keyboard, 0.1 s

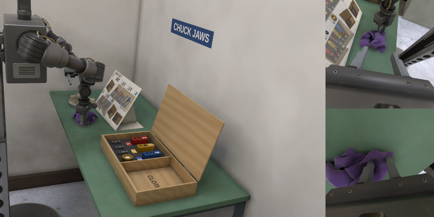R -391 864 1896, 1 100 1, -30 1 -95, 32. L -498 690 2121, 38 58 -72, -89 1 -45, 58. Base. Camera 880, 4 35 93, 99 -12 0

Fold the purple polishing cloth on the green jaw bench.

R> w1 x3
